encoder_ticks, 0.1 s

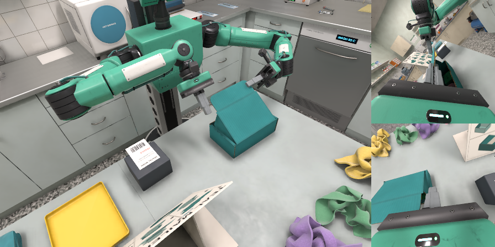R joints 108 41 -86 125 -109 90 87, 556 -132 162, 63 1 -78, -6 -100 -6, 0. L joints 69 57 -68 113 -20 37 45, 533 84 160, 1 -100 0, -51 -1 -86, 2. Torso joints 487. Camera 997 -460 625, -64 35 -68, 55 83 -10
3276,2517,1069,3466,808,3074,3043,0,2833,2692,1279,3331,1816,2469,2562,2,487

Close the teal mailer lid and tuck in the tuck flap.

3287,2496,1074,3377,917,3076,2961,0,2836,2692,1280,3331,1817,2469,2564,0,484
